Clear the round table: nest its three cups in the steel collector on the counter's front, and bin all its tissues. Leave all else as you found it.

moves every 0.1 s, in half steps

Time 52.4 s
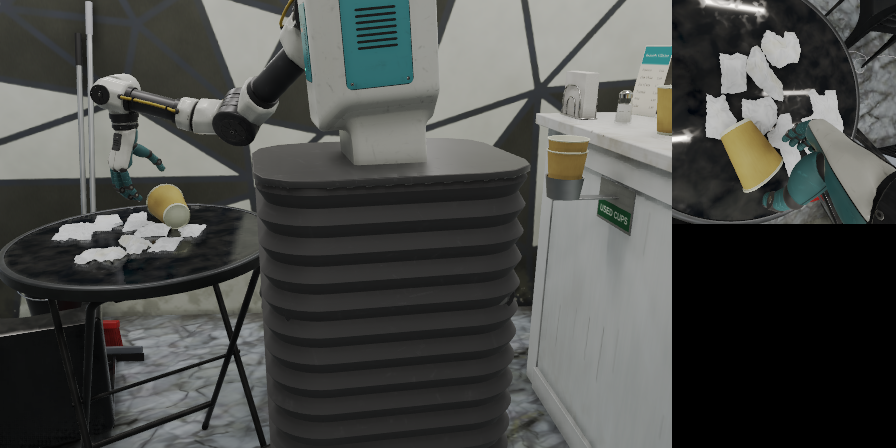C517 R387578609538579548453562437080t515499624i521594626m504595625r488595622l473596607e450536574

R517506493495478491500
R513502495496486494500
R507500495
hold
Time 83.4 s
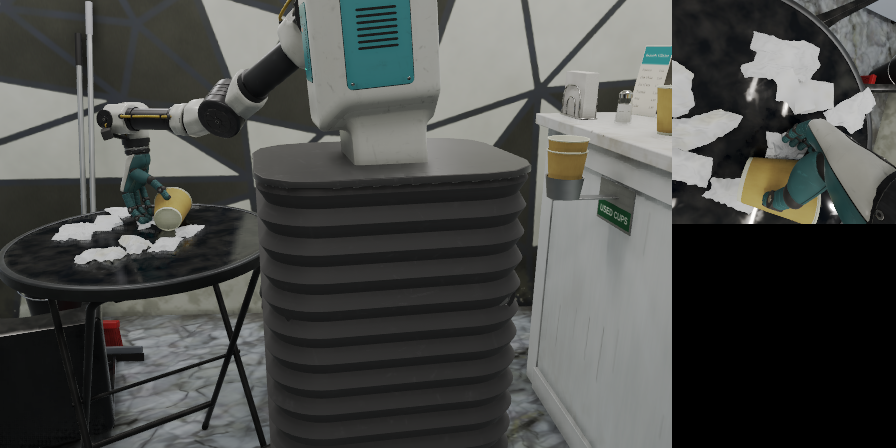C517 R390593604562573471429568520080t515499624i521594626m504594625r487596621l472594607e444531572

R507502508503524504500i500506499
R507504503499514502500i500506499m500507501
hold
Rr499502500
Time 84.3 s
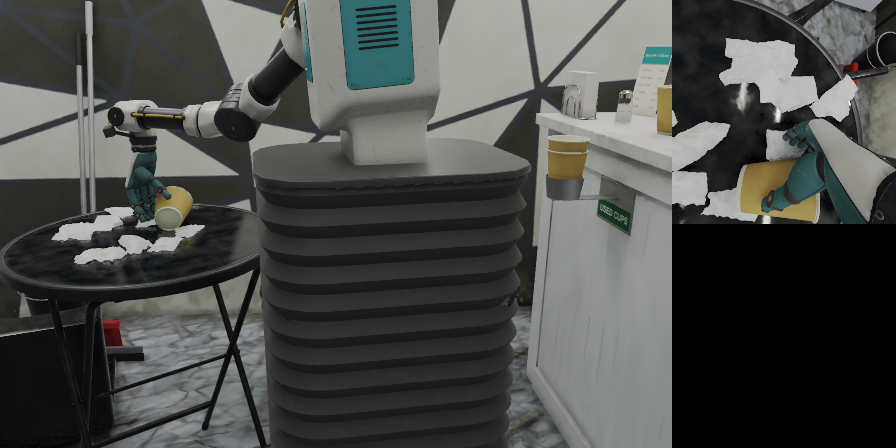C517 R390593606552577464430563534089t514494625i521599626m504598626r488600622l473596607e452534578

R508504511506526505500t500496499i500510497m500515498r500507499l499506497
R507506508506522505500t501496499i500508498r499506499
R507506508505520504500t501495498i500508496m499515497r499507499l499506497
R507506508505518504500i500506497m499515497
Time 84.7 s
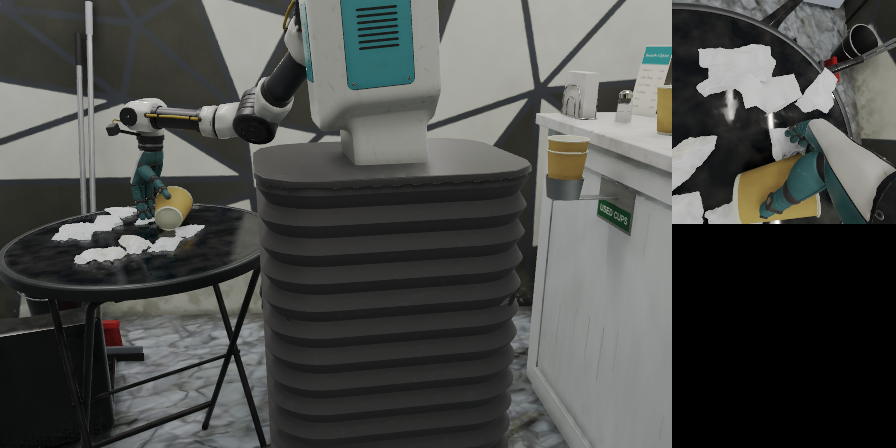C517 R390593609541582460434557549096t515489623i521608623m505603625r487607621l472600605e460536582

R508506506505516503500t500495498i500506497m498517496r500507499l500505497
R508506506504514502500t500497499i500499501l500503498
R506508505504514502500t500496498i500498501m498517495r500506497l500504497
R506508505504516502500t500498499
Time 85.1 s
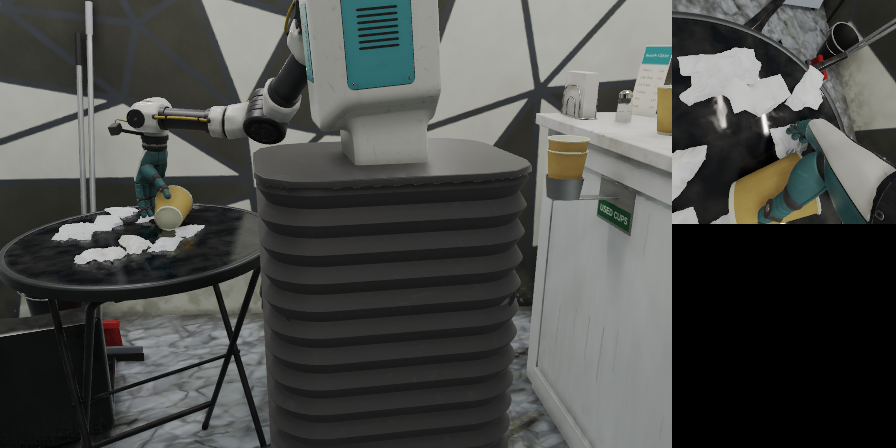C517 R390593610534585461437552558096t515483621i521610622m504610623r488614620l472603603e464536585

R508508506502516501500t500497498i500502499m498517494r500503497l500504497
R510510507502516501500t500498498r500499499
R510510507502516501500t500496496i500504497m498515493r500500499l499509494
R510510507502514501500
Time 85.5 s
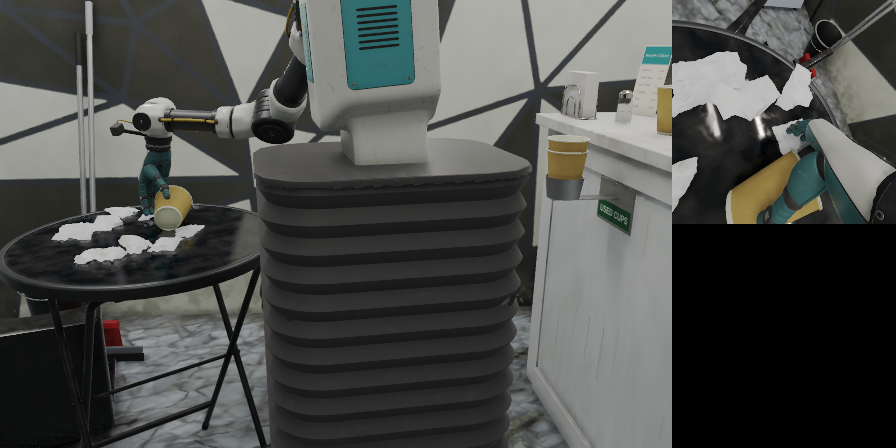C517 R390593612527588461442547567096t516479618i521612621m504619619r487615617l473606601e468537587

R508510506501514498500t499496497i500505497m498512494r500503497l500506495
R509510504501512498500t499496498m499508496l500504496
R507508503501512498500t499494497i500505497m499507496r500504497l500505495
R509508504500512500500t499495497m499505497l499504497
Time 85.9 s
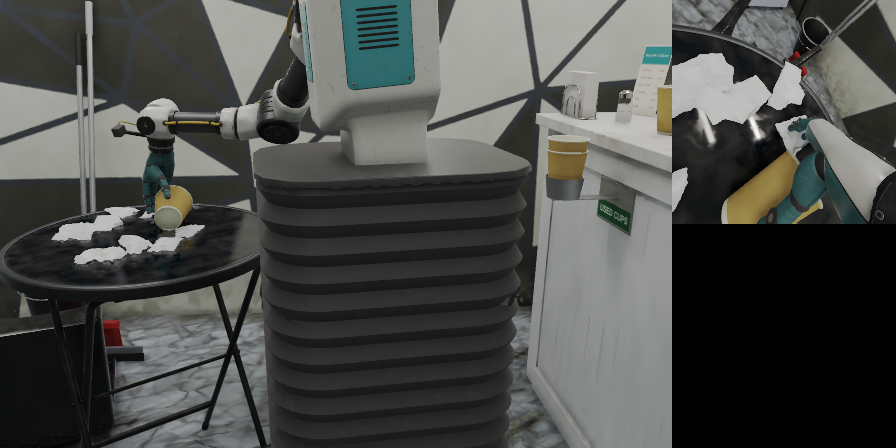C517 R390594614522590462448544573096t515473614i521618617m504628614r487618614l472614594e470537587

R509508504500510500500t499494496i500504496m498504496r500505497l500503497
R509508504501510498500t500498499m498502498l500503498
R507508503501510498500t500498498i500505496m498502497r500505496l499505496
R505506503500508500500m499500499
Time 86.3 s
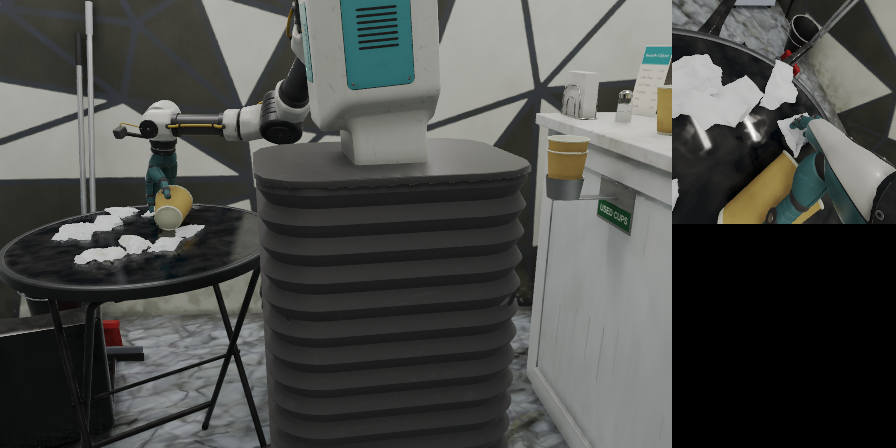C517 R391595615519591462452542577096t515468611i521621614m504631610r487623612l471618591e472537588

R505506503502508501500t500499499m499499500
R506504501t500501500m499498501
Rt500502501m500497502
Rm500496503
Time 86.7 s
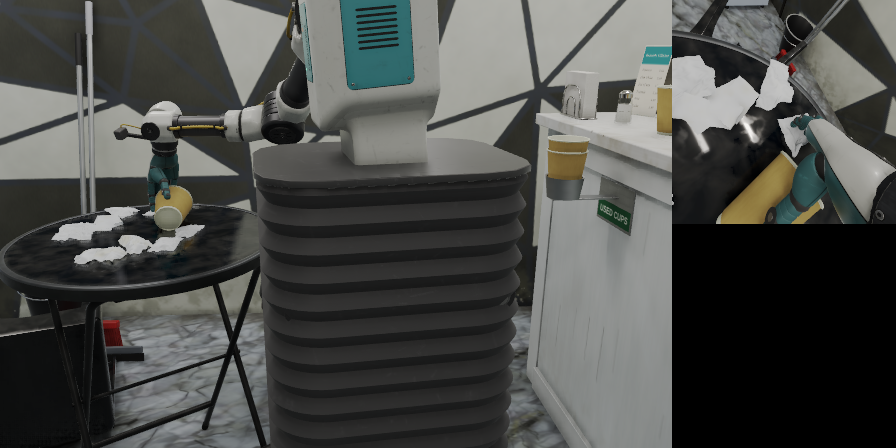C517 R391596616516592463455540580096t515466609i521624612m503629610r487625609l471620590e472538588

Rt499502502m500496503
R504500495t499503502m500495503
R504492495t499503502m500495503
R504480497t499503502m500496503
R501460498498496499500m501498502
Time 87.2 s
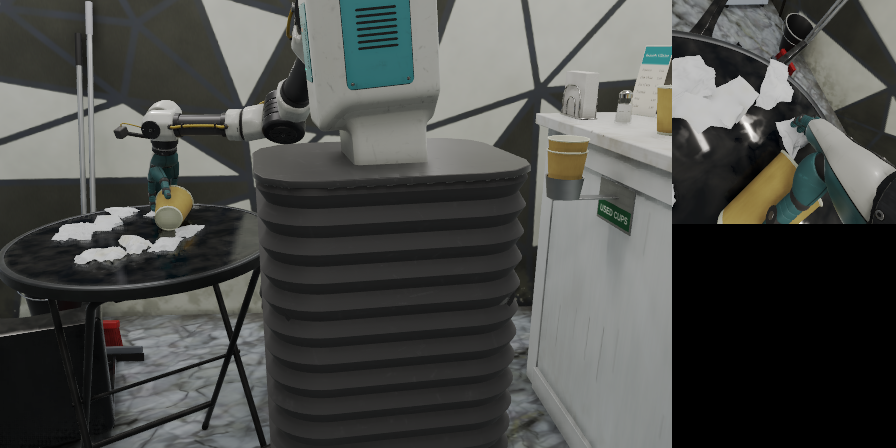C517 R391595616517591463455541580096t514468611i521624612m503624613r487625609l471620590e473537589

R501448498498492499500t500505504i500492506m501493506r500492506l501492508
R500448500496484500500t501510507i500488509m500489509r500488509l501488510
R501456503492478498500t501510507i500488509m500488508r500488508l500494505
R500462504491470500500t501508505i500494504m500494504r500495503l500497502
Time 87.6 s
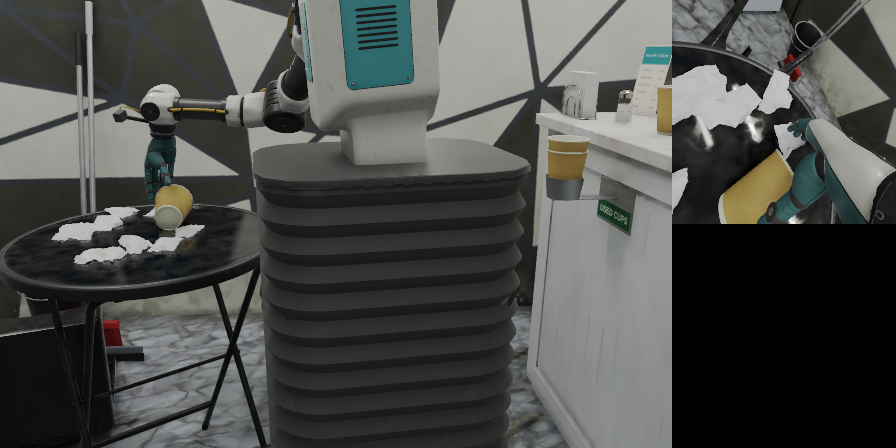C517 R391585616522590462447544573096t515477617i521614620m504614622r487615617l472608600e473531593

R501470503491466500500i500495502m500497501r500496502
R504478502488466501500t500504502
R504482502488466501500t500500499i500496502m500497501
R504486502489466504500t500495497i500500501m500499500
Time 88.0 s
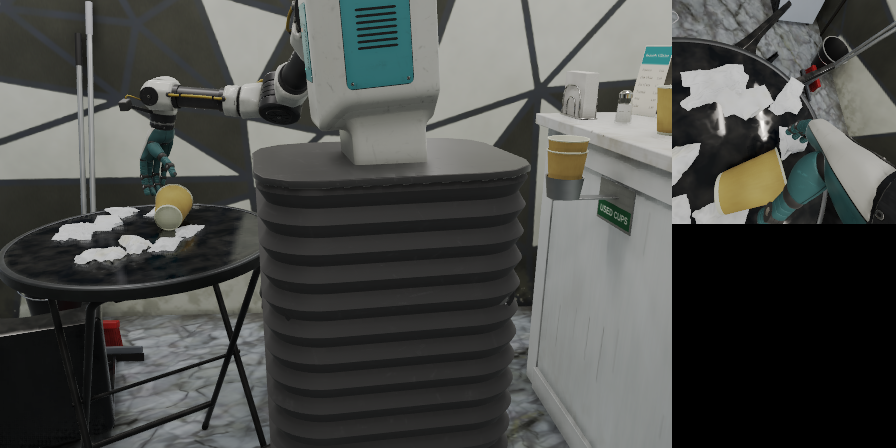C517 R391580617531587462431548554096t515483620i521609622m504610623r487611619l473606601e471527595

R503488499490466506500t500501500i500501500
R503488499488468510500t500511504i500496501m500499500
R503486499488468510500t500520506i500492502m500496501
R503484499489468513500t500500501i500503498m500501500l499502499
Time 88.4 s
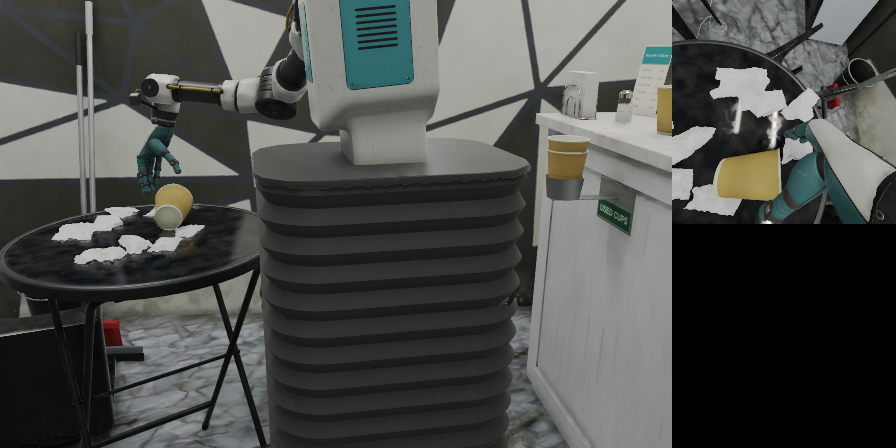C517 R392579618535586462419548534096t515487622i521604625m504609623r487611619l473606601e469524596

R504484497489468514500t500493498
R508484497489470514500i500509496
R510484498489470517500l500502499
R515484501489472517500
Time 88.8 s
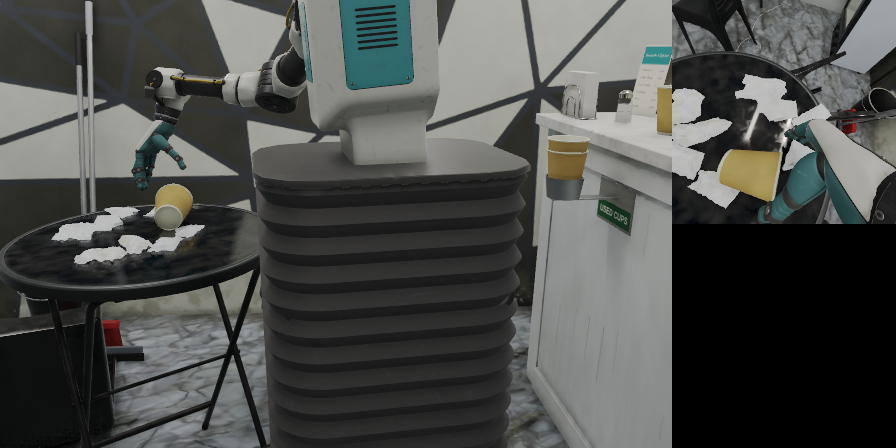C517 R392576617534587464408539506096t515484621i521605624m504610623r487611619l472607600e470521598

R521484503492476516500
R518484504494484513500
R513488502497490507500
R507492499
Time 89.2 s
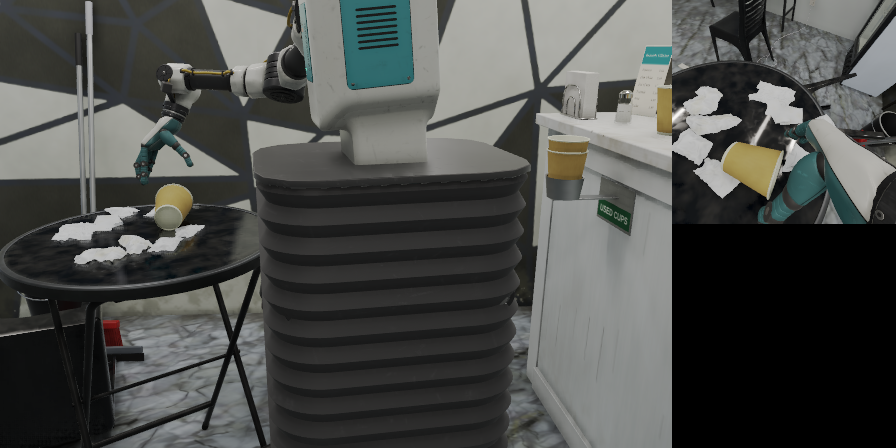C517 R395574619531588464405531492096t515484621i521605624m504610623r487611619l472608600e473516601

hold
hold
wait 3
R504496495
hold
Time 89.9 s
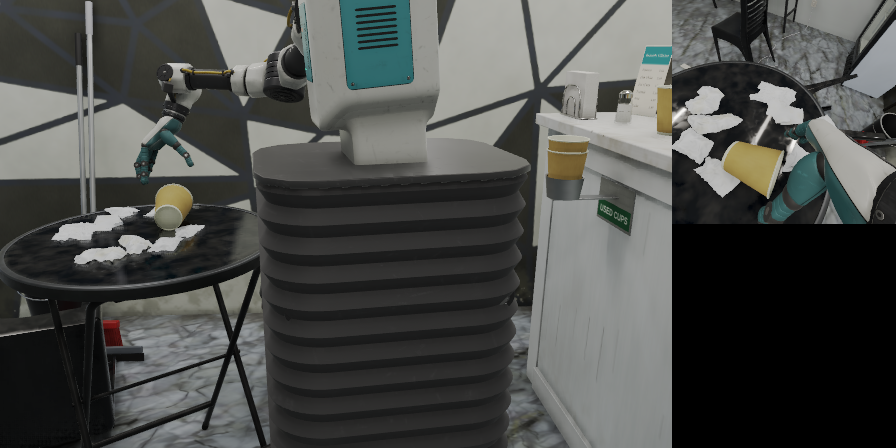C517 R395574619531588464405531492096t515484621i521606624m504610623r487611619l472608600e473516601

R505496498
hold
Rl499502499
hold
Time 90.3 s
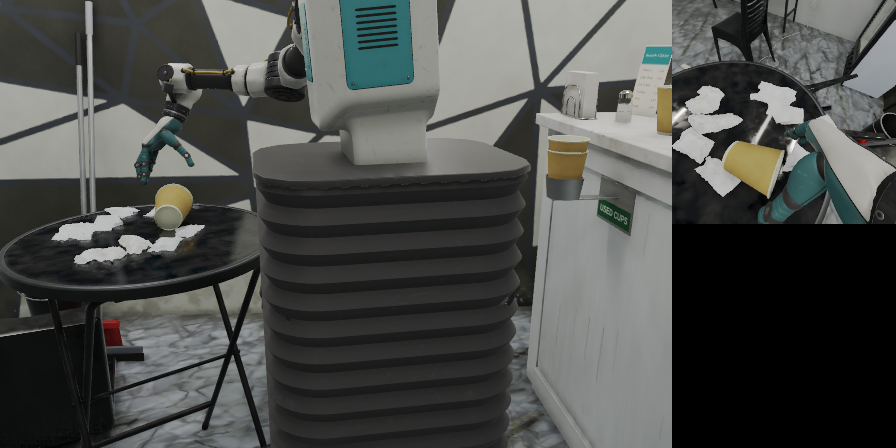C517 R395574619531588464405531492096t515484621i521606624m504610623r487611619l472609599e474516601

Rt500501501i501503499m501499501r500487503l500498501
Rt500502502i502501500m501498502r500459496l502471509
Rt500503502i503500500m502496502r502436470l506441496
Rt500503501r503447447l507437468
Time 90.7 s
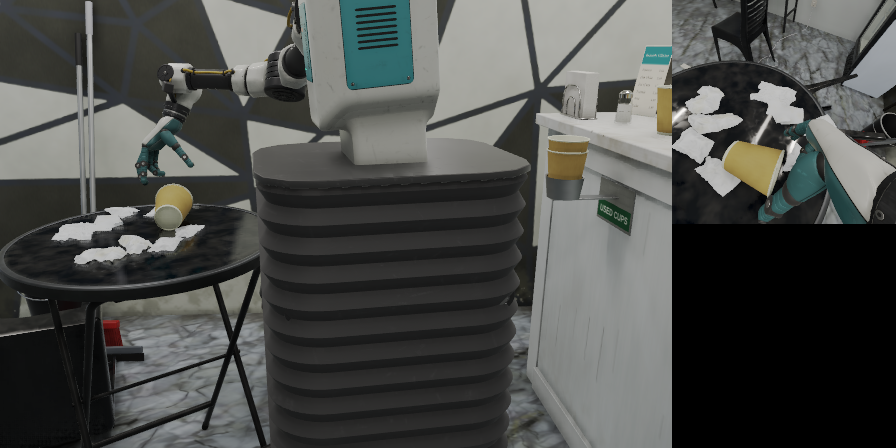C517 R395574619531588464405531492096t515486622i523606624m506608625r488553602l476561603e474516601

Rr502475455l504462456
Rr501495477l502490467
Rl500500486
Rr500500498
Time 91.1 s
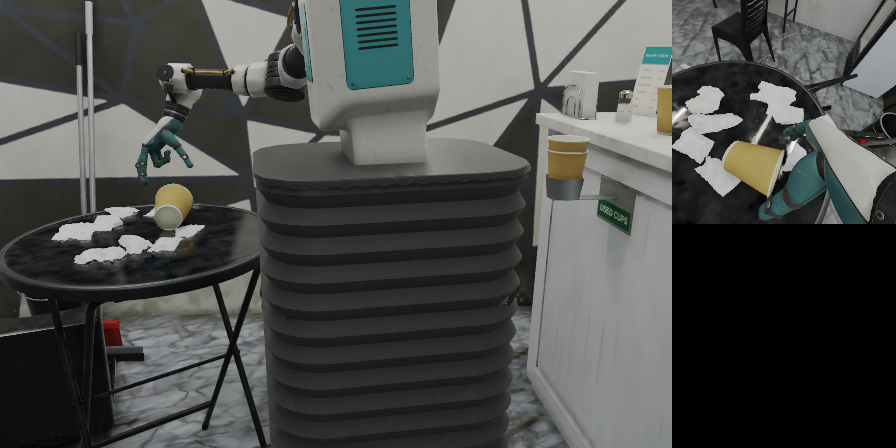C517 R395574619532588464405531492096t515487623i524606624m506607625r490540567l478538561e474516601

Rl501500498
R504498497
R504510495
R506526496
R510546494
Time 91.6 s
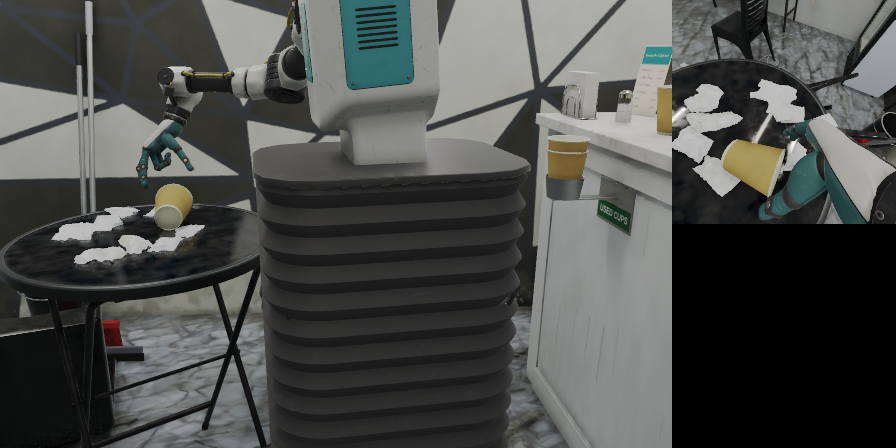C517 R396577619532588464405531492096t515487623i524606624m506607625r490540567l479539560e473518601

R511558492500502500500
R514558489
R515550487t500511502i500492501m500494500
R512534490t500518502i500484501m500488500
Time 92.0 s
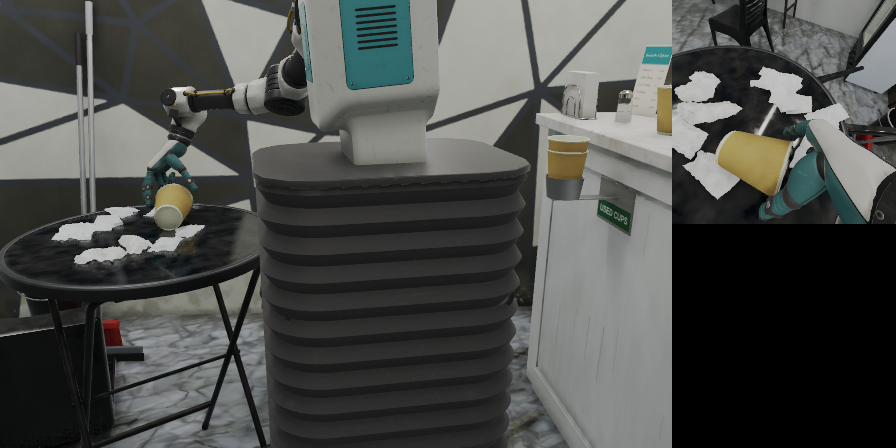C517 R398590617532588464405531492096t515490623i524604625m506605625r490540567l479539560e474524598

R506516492t500517501i500485501m500488500
R505506494t500503500i500498500m500488500
Rt500504501i500499501m500500501r500500499l500501499
Rt500507501i499496501m500499500r500500497l500500498
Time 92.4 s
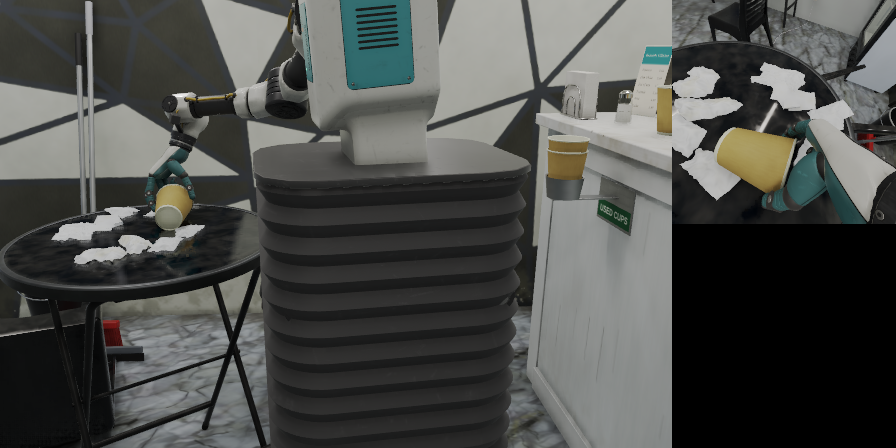C517 R399592616531588464405531492082t515498624i524595625m506596625r490540566l479539560e474525597

Rt499509501l501500497
Rm500498500r500500497l501500497
Ri500497500r500500497
R501494498r500500497l500500497
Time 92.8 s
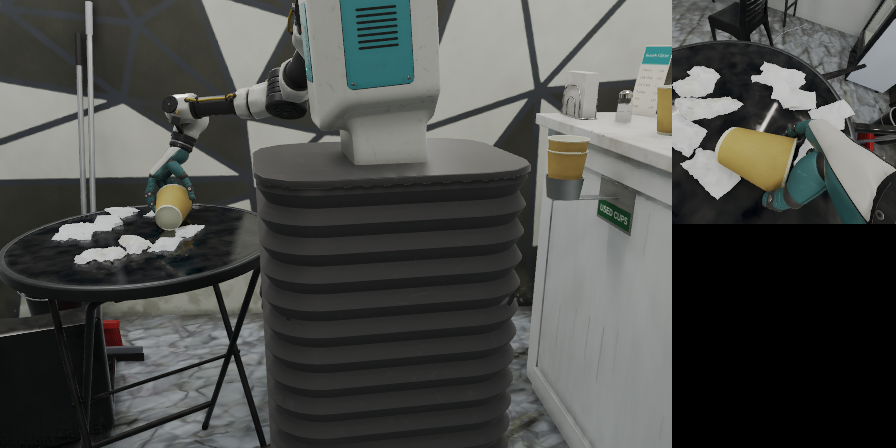C517 R399593616531588464405531492080t515500624i523594626m506596625r490540562l479539557e474525597

R501480498r500500497
R502464496i500496500m500497500r500501498l500501498
R497444496503500499500
R492430494508498497500
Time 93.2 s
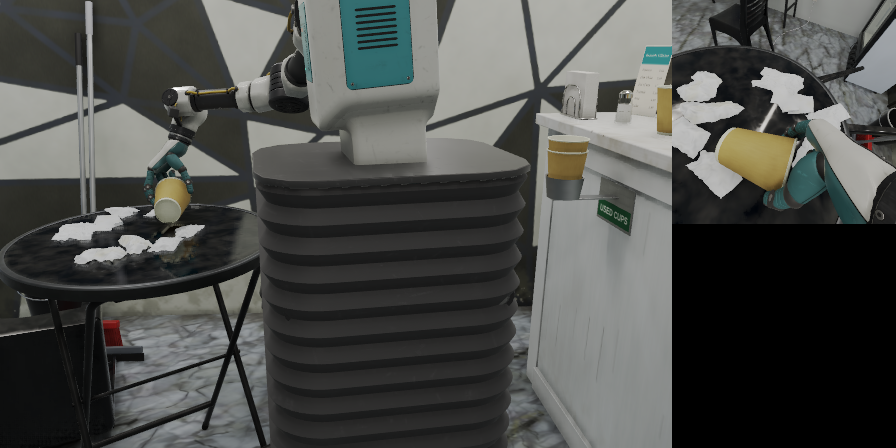C517 R398586616532588464405531493078t514501625i524593625m506596625r490540560l479540554e476521600

R482430496517496493500t501507501r500501499l500501499
R475436497525498490500
R472444502529500490500
R475442510534500490500
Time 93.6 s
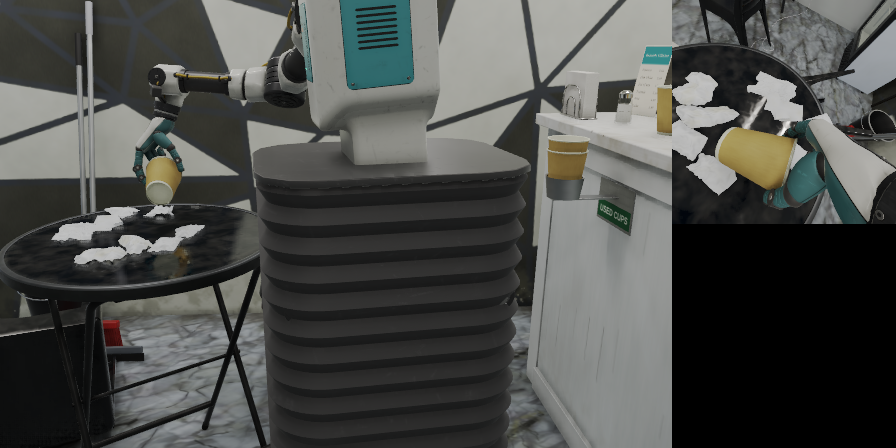C517 R393573617538590480408538497077t515502625i524593625m506595625r490541559l478541553e472520599

R483442516536504491500t501506500i500495501m500497500r500501499
R490440520536506491500
R497442525536508491500
R497444525537508493500
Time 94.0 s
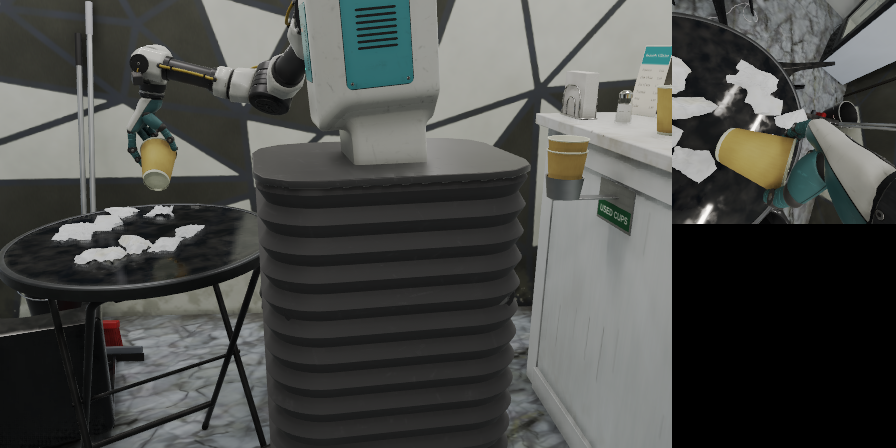C517 R390562622544590502411543511076t515503625i524592626m506595625r490542558l478541553e466522595

R500448527538508496500
R501450525537508498500
R503452526536510500500
R501452525536510500500
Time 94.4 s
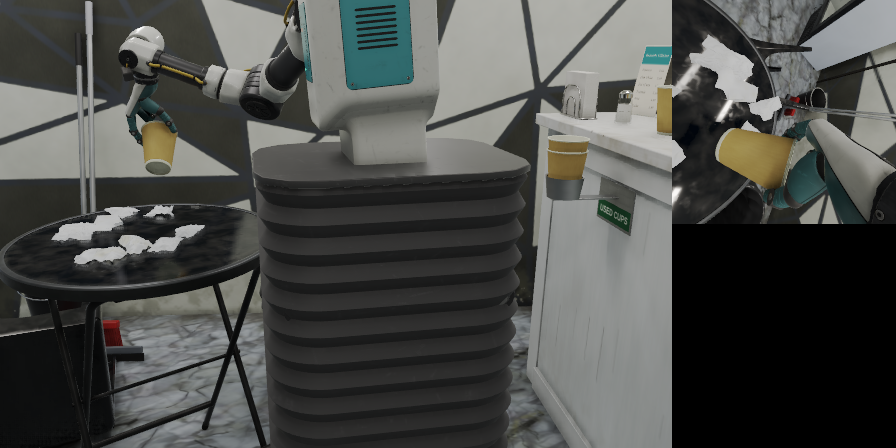C517 R390551629546586522413539529075t515503625i524592626m506594625r490542558l478541553e462524592

R503452526536510500500
R502454523536510500500
R505454522536510500500
R507454519536512500500
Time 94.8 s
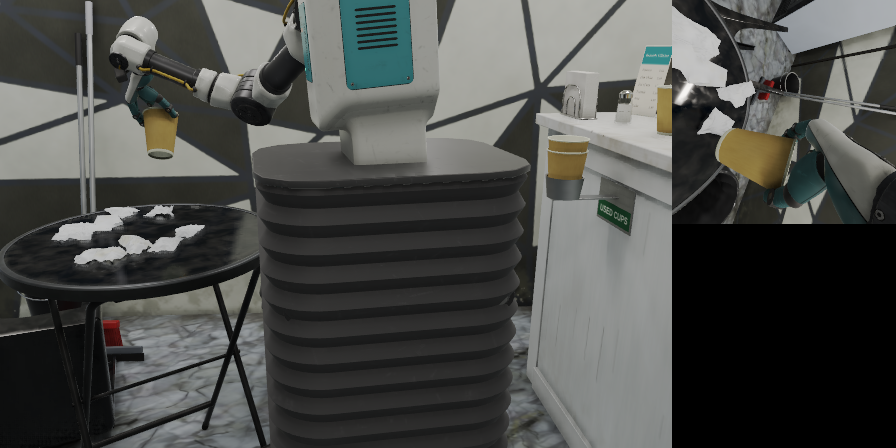C517 R390542636548578540416529545075t515503625i524592626m506594625r490542558l478541553e458527588

R507452517536512500500
R506454514536512500500
R508454511536514500500
R510454507536514500500
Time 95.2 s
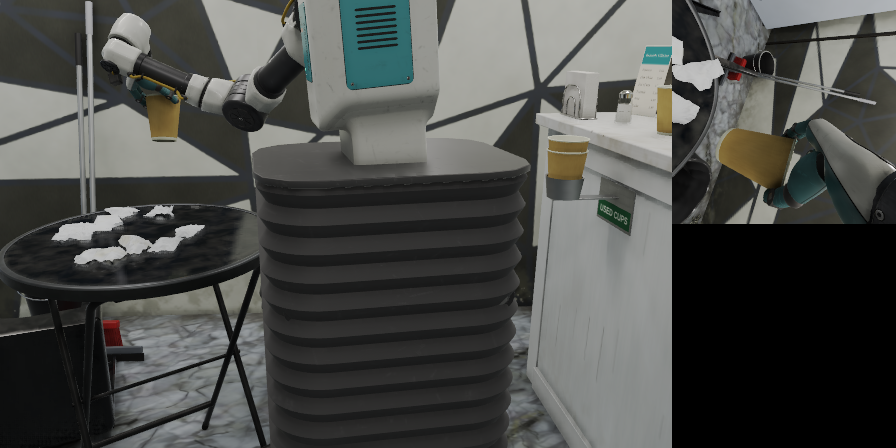C517 R391532640553566554421516559075t515503625i524592626m506594625r490542558l478541553e454529583

R509456504534514499500
R508460502530512497500
R507468499523508498500
R505478498516506499500
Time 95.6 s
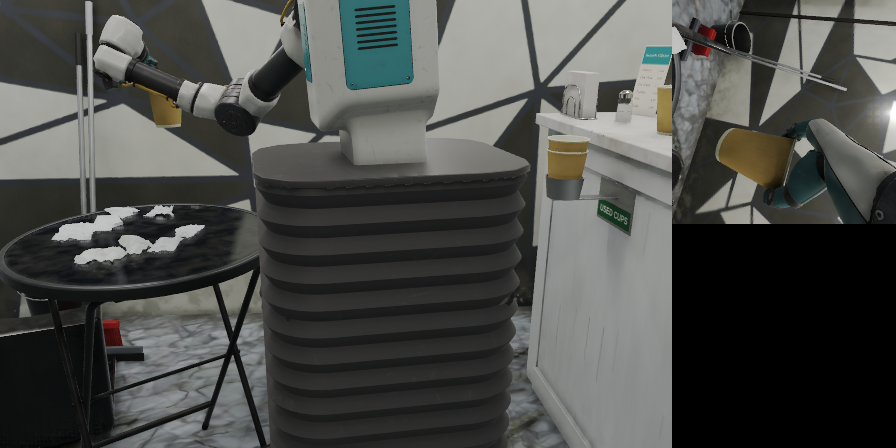C517 R392524641558553562426503567074t515503625i524592626m506594625r490542558l478541553e451531579

R504486497
Rt499506500m500498500
R503496499501500498500
hold
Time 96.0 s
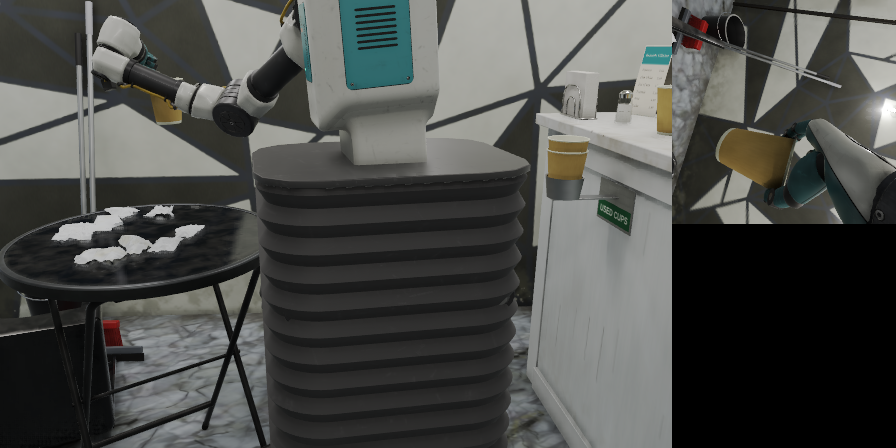C517 R393522641560550563427501569074t515504625i524592626m506594625r490542558l478541553e450531579

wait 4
R503496499
Rt501505500i500495500m500497500
hold
hold
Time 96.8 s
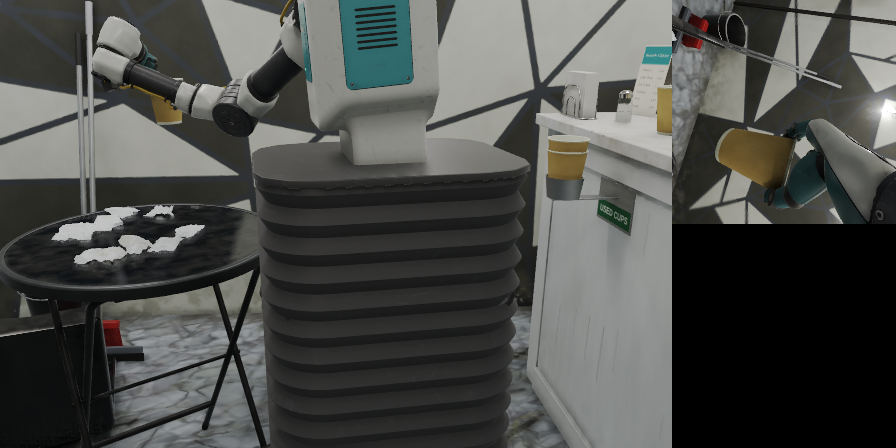C517 R393522641560550563427501569073t515504624i524591626m506593625r490542558l478541553e450531579

hold
B500500498
B498502493
B496504484
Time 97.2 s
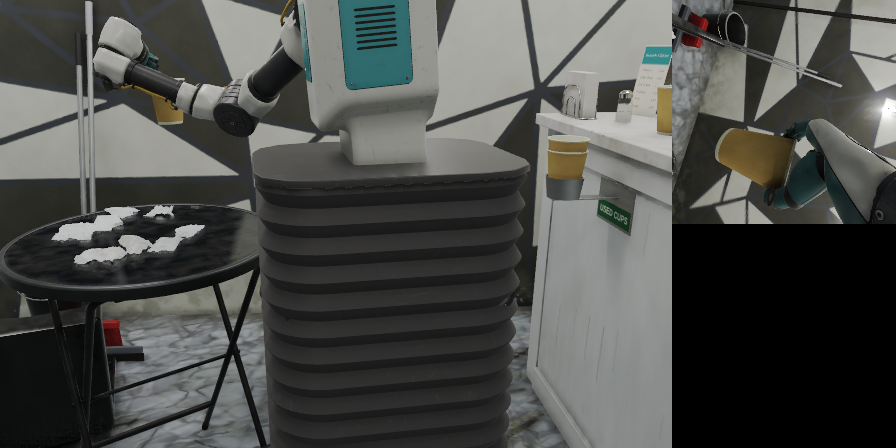C517 R394523642561550562428501569073t515504624i524590626m506593625r490542558l478541553e451531579

B494505476
B493507467
B491509460
B489511453
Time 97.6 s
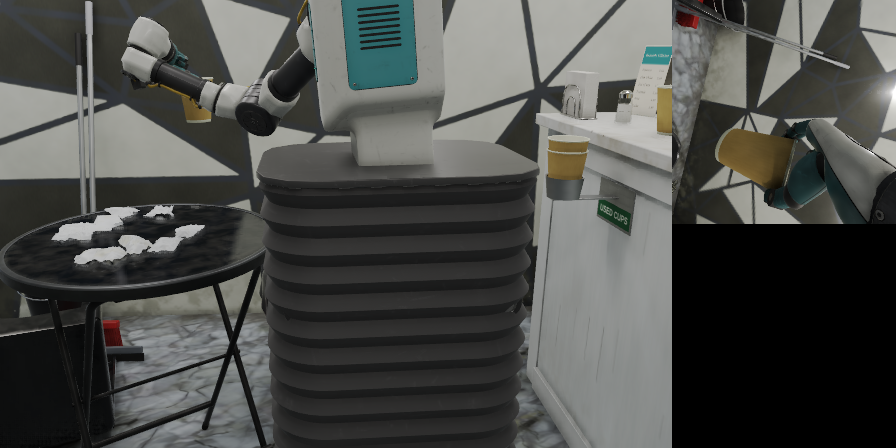C517 R413522650566550556435501576073t515504624i524590626m506593625r490542558l478541553e464531582

Rt501506501i499497500m499498500 B488512446
B487514440
B485516434
R502496496502500501500 B485516430
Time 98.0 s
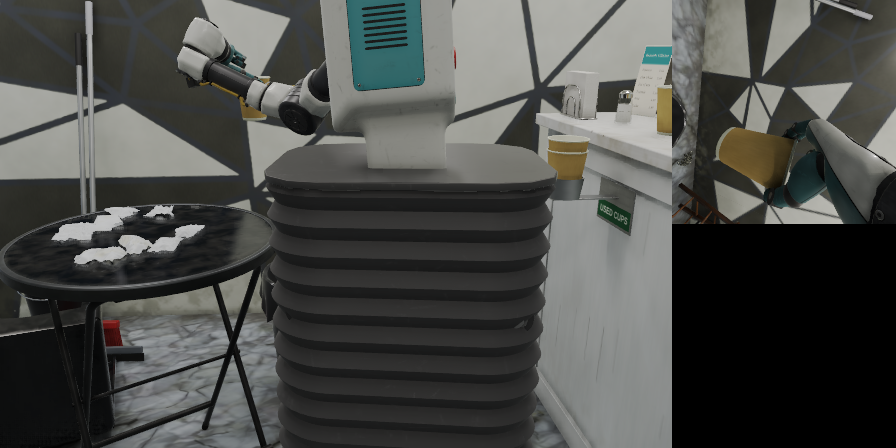C517 R451523660575550543449501586073t516504625i524591625m506593625r490542558l478541553e489531584

B484517426
B483518423
B483519420
B483519419
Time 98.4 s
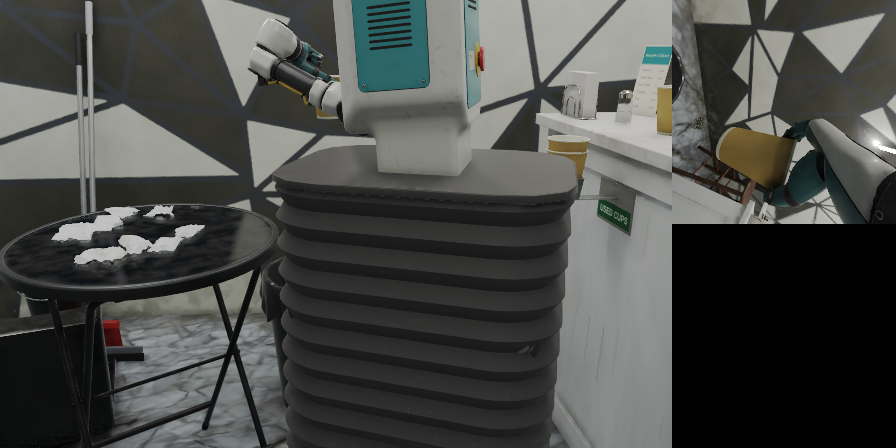C517 R502523662583550525471501596073t516504625i524591625m506593625r490542558l478541553e520531579

B482519418
B482519418
B482519419
B483519421
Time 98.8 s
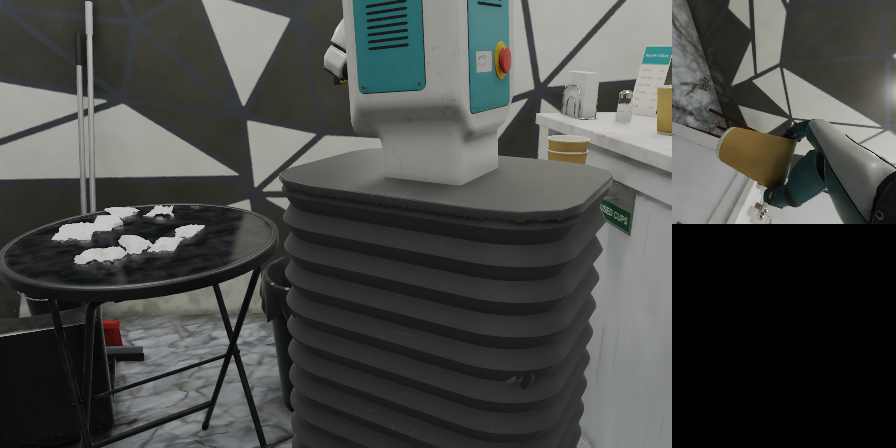C517 R555523652587550503496501600073t516504625i524591625m506593625r490542558l478541553e552531567

B484518425
B484517428
Rt499506500m501498500 B485515434
B487514438
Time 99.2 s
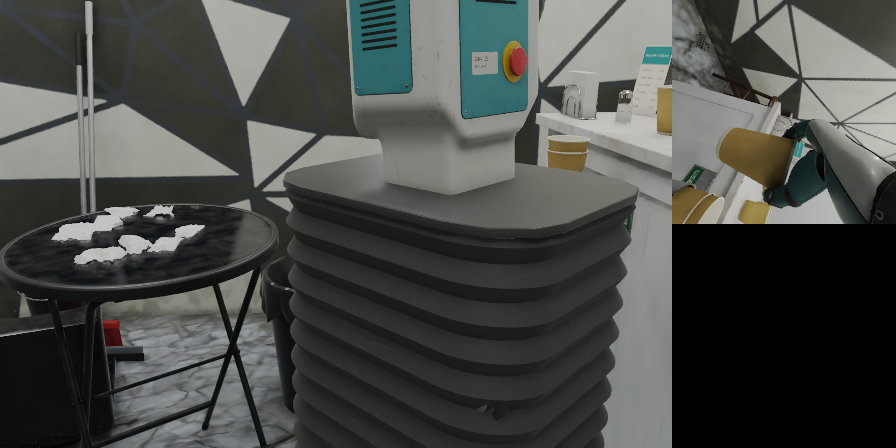C517 R598522632585550484518501598073t515504625i524591625m506593625r490542558l478541553e577531549

B488512445
B489511451
B490510457
B492508465
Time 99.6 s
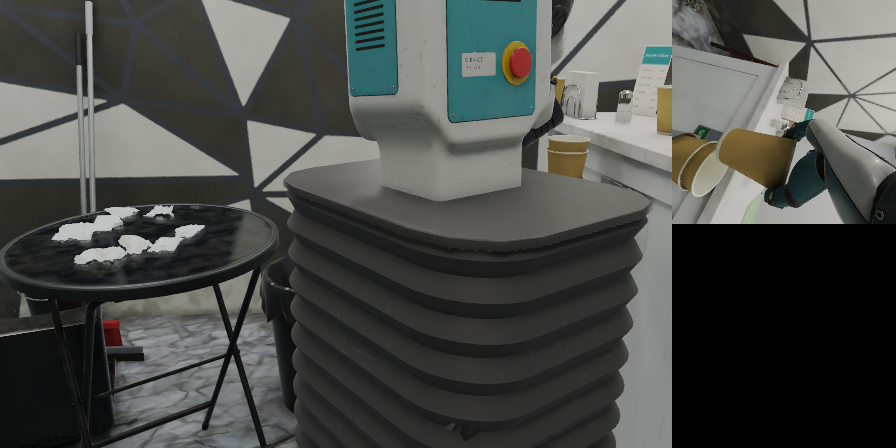C517 R625523613582550472532501595072t515504625i524591625m506593625r490542558l478541553e592531535

B494506473
B496504481
B498502490
hold
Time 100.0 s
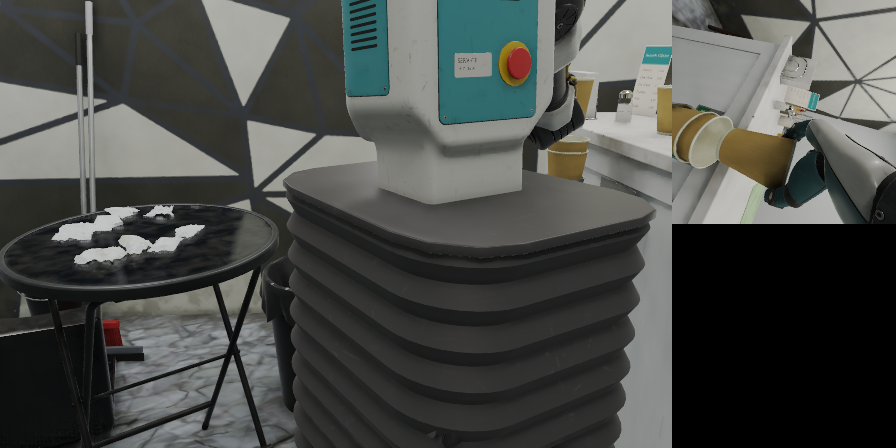C517 R635522604580550467538501592072t515504625i524591625m506593625r490542558l478541553e597531528

hold
hold
hold
hold
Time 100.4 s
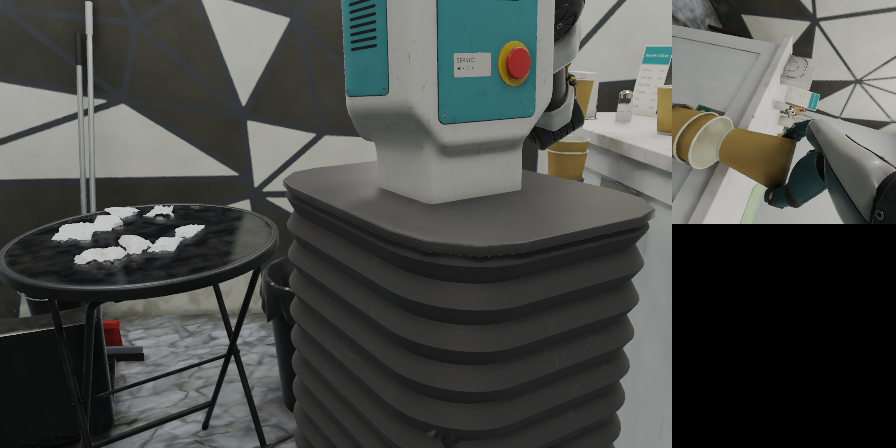C517 R635523604580550467538501592072t515504625i524591625m506593625r490542558l478541553e597531528

hold
hold
R500506496t501505500i500496500m499498500
R503518495
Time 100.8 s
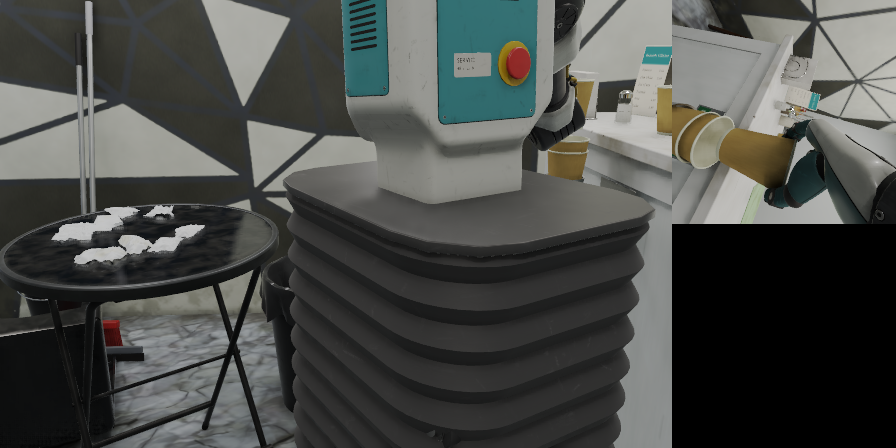C517 R635524604580550467538501592072t515504625i524590625m506593625r490542558l478541553e597531528

R504538495
R504554495
R500570496
R500574496
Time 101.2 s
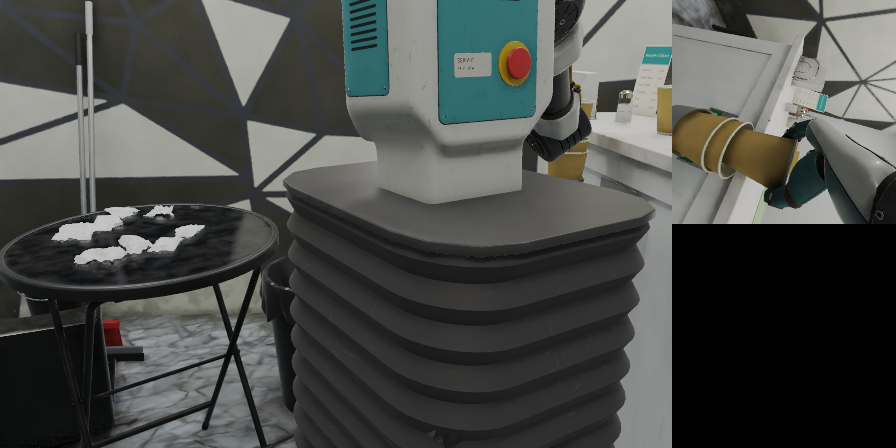C517 R636537604580550467538501592072t515504625i524590625m506593625r490542558l478541553e599536524

R499566497
R499550497t500504500i500498500m500499500
R497532496t500501500i500499500
R499516497t500499500i500501500m500501500
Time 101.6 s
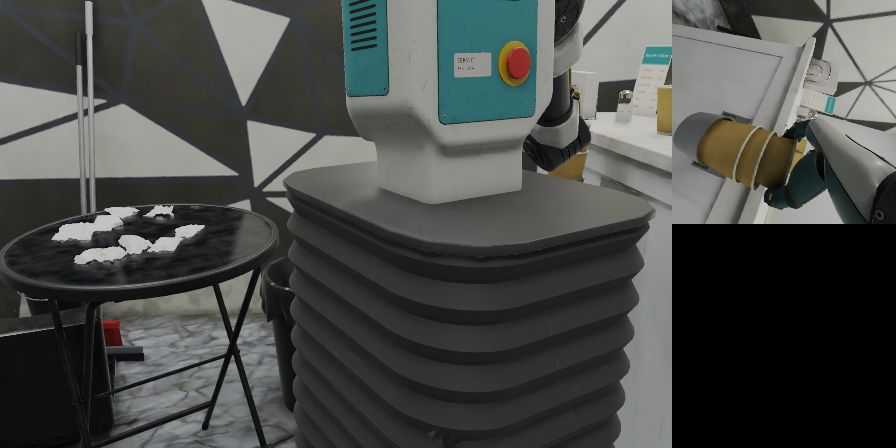C517 R636548604580550467538501592073t515503624i524591625m506593625r490542558l478541553e598540521

R499504497t500497500i500503500m500503500
Rt500495500i500505500m500506500
Rt500487499i500513499m500513500r500500502l500500502
Rm500509500r500500504
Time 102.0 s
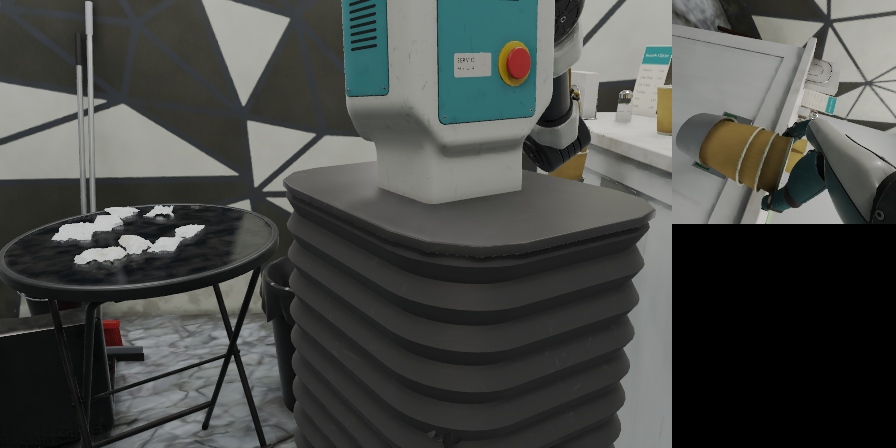C517 R636548604580550467538501592094t515493624i524601625m506603626r490542559l478541554e597540521

Ri500507500l501498503
Rr500500503l501498503
Rl500499504
R500486496r500500502
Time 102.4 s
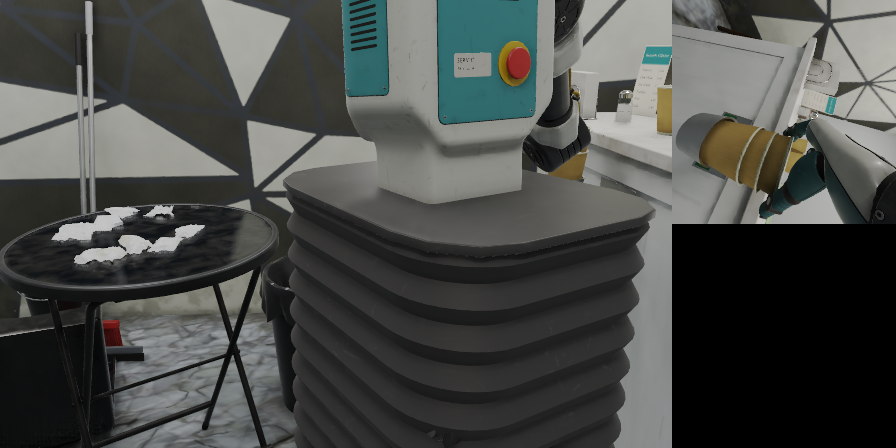C517 R636548604580550467538501592096t515489623i524605624m506605625r490542563l479539558e597540521

R500472496l500500502
R499456497r500499502
R498444499
R499446497
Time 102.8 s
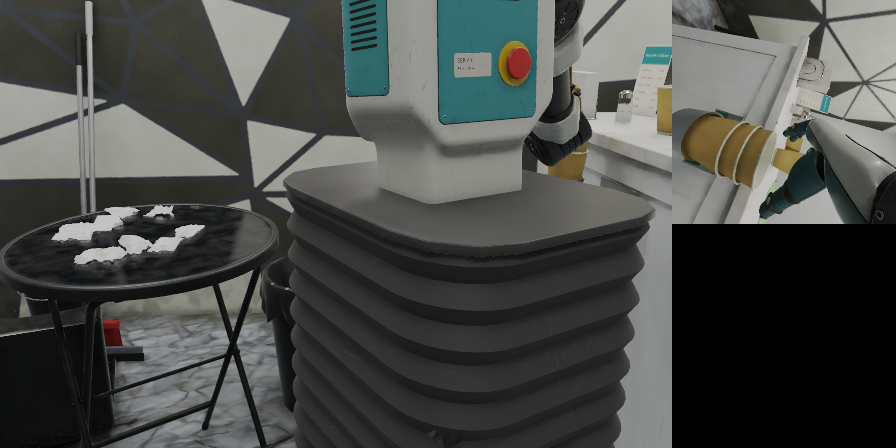C517 R636539604580550467538500592096t515489623i524605624m506605625r490541565l479539559e598537522

R499458497r500499501
R499474497
hold
hold
hold
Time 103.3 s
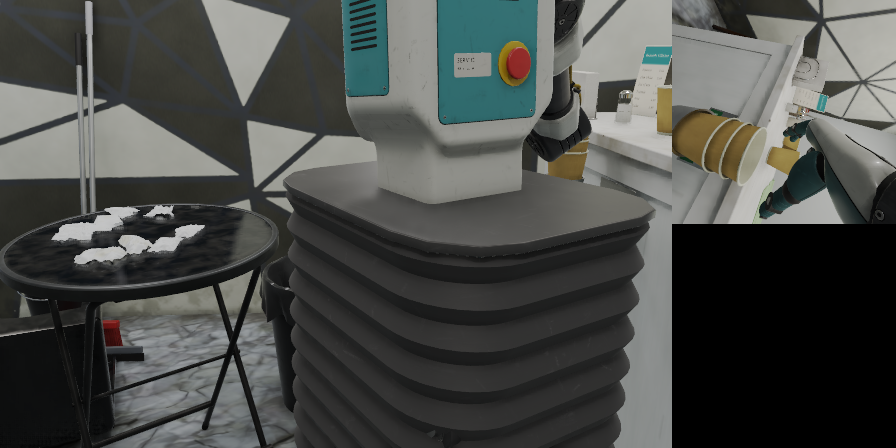C517 R636535604580550467538501592096t515489623i524605624m506605625r490540566l479539559e599536524

B501499502
B503496508
B506491518
B509485530
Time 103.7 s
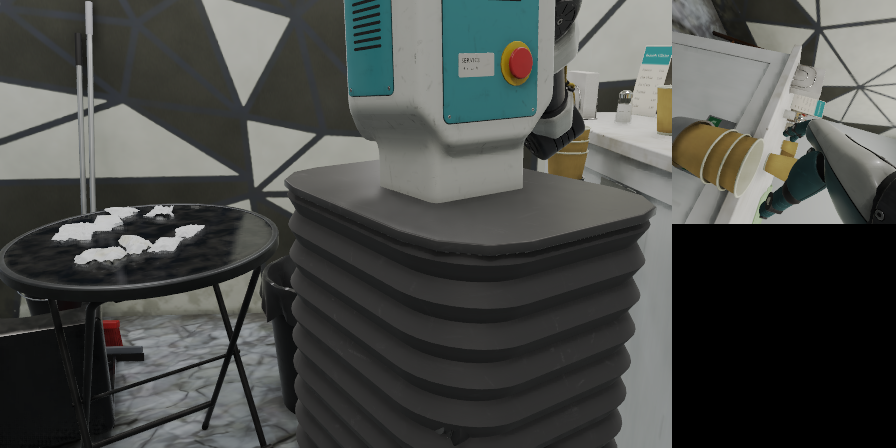C517 R631535610581550470534500594096t515489623i524605624m506605625r490540566l479539559e597536528

B513480541
B516475550
B519471557
B522468564
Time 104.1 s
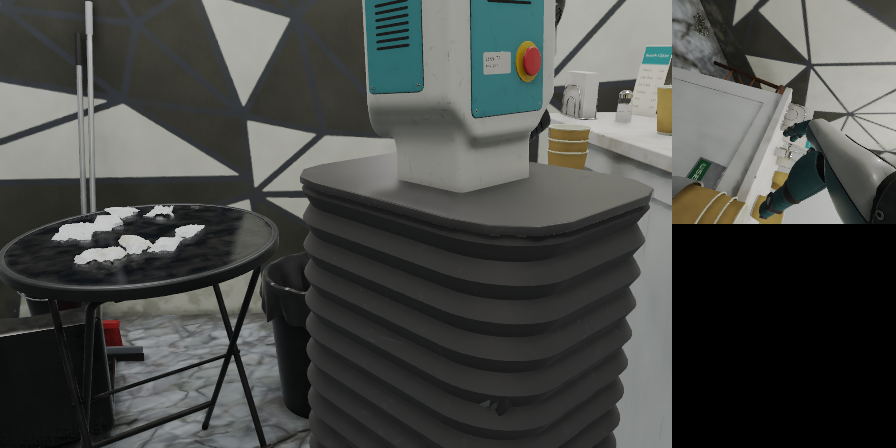C517 R608535636585550483519501598096t515489623i524605624m506605625r490540566l479539559e589536548

B524466570
B526464575
B527463579
B527462579
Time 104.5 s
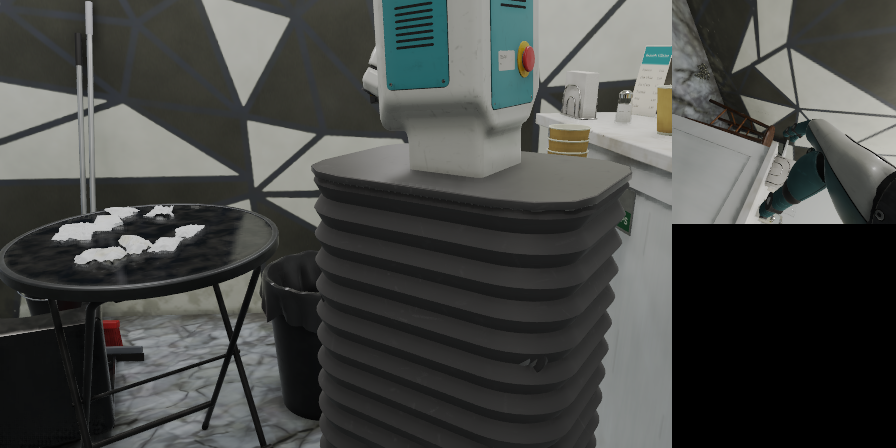C517 R567535666587550503496501600096t515489623i524605624m506605625r490540566l479539559e569536575

B526463577
R502496496502500501500 B525464574
R501494494 B524466570
B522469564
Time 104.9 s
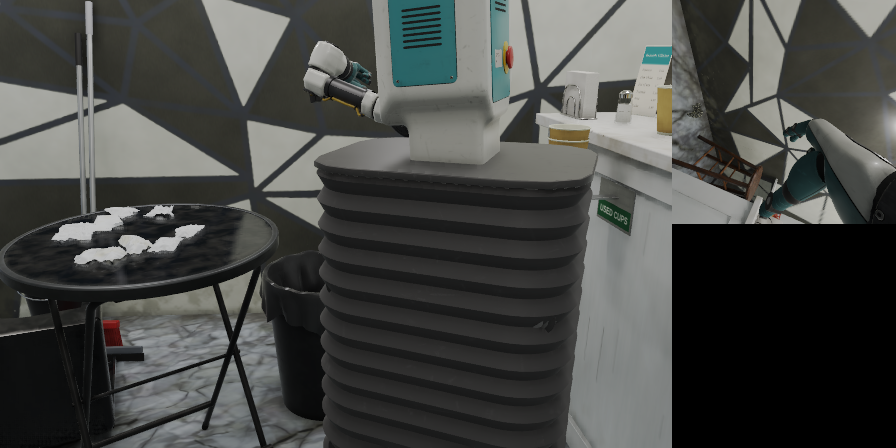C517 R523536686584550522475500597096t515489623i524605624m506605625r490540566l479539559e545536598

B519473557
B516476549
B513481539
B509486528
